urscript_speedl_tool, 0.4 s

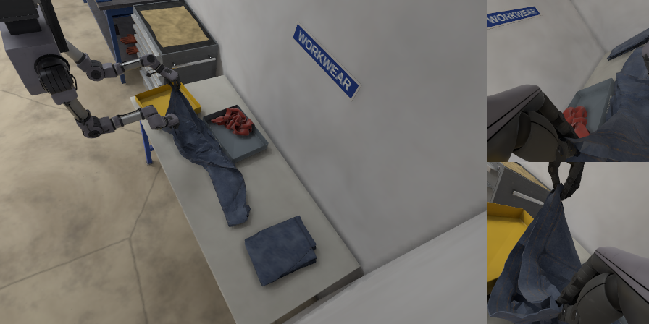R -220 1468 1255, 8 98 20, 54 -21 81, 0, tips 12 38 124, 21 49 125, 5 50 127, -11 47 122, -28 48 109. L -219 1372 1479, 36 93 -12, -88 38 30, 0, tips 11 -41 123, 21 -49 125, 5 -51 127, -11 -47 122, -28 -48 109. Base. Camera 2415, 13 81 57, 99 -16 0

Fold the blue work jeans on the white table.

speedl(in_tool([-0.023, 0.067, -0.123, -0.22, 0.19, 0.24]), a=5) # right
rq_move(255) # right
set_thumb([0.000, 0.000, 0.000]) # right
set_index([0.000, 0.000, 0.000]) # right
set_middle([0.000, 0.000, 0.000]) # right
set_ring([0.000, 0.000, 0.000]) # right
set_little([0.000, 0.000, 0.000]) # right
speedl(in_tool([-0.032, 0.009, -0.083, 0.01, -0.07, -0.17]), a=5) # left
rq_move(255) # left
set_thumb([0.000, 0.000, 0.000]) # left
set_index([0.000, 0.000, 0.000]) # left
set_middle([0.000, 0.000, 0.000]) # left
set_ring([0.000, 0.000, 0.000]) # left
set_little([0.000, 0.000, 0.000]) # left
set_base([0.000, 0.000, 0.000])
